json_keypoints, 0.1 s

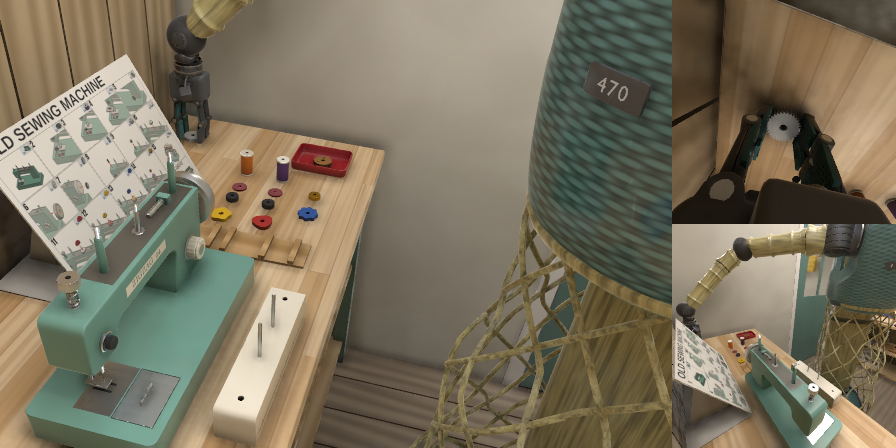R 308 -1020 22, 0 2 -100, -78 63 1, 40. Base. Camera 634 266 694, -41 -70 -58, -89 45 9
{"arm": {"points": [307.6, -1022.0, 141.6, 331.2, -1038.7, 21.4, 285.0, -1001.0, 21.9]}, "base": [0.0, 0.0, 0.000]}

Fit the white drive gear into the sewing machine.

{"arm": {"points": [308.9, -1019.4, 159.0, 332.1, -1033.1, 39.2, 292.0, -1000.2, 38.9]}, "base": [-0.1, 0.0, 0.000]}
